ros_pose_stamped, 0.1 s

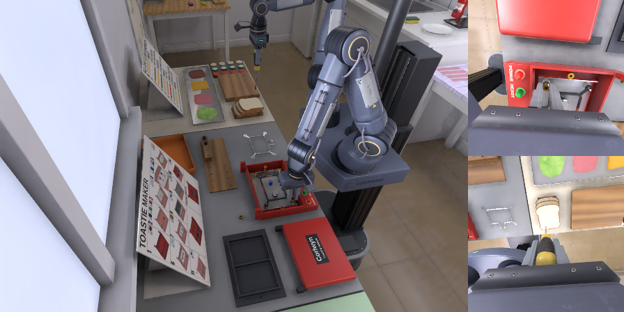R 320 -354 1110, 0 0 -100, 0 -100 0, 29. L 332 237 868, -1 0 -100, 100 0 -1, 13. Base. Camera 662 840 1691, -14 -71 -69, -98 20 -1
right_pose: {position: {x: 0.3195, y: -0.3535, z: 1.1101}, orientation: {x: 1.000, y: -0.001, z: 0.001, w: 0.000}}
right_gripper: {position: 0.0293}
left_pose: {position: {x: 0.3316, y: 0.2368, z: 0.8678}, orientation: {x: -0.706, y: -0.708, z: 0.002, w: 0.002}}
left_gripper: {position: 0.0130}
base: {forward: 0.0000, left: 0.0000, turn_left: 0.000}

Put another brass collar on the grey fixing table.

right_pose: {position: {x: 0.3198, y: -0.3533, z: 1.1103}, orientation: {x: 1.000, y: -0.001, z: 0.001, w: 0.000}}
right_gripper: {position: 0.0003}
left_pose: {position: {x: 0.3326, y: 0.2374, z: 0.8724}, orientation: {x: -0.706, y: -0.708, z: -0.001, w: 0.000}}
left_gripper: {position: 0.0000}
base: {forward: 0.0000, left: -0.0001, turn_left: 0.000}
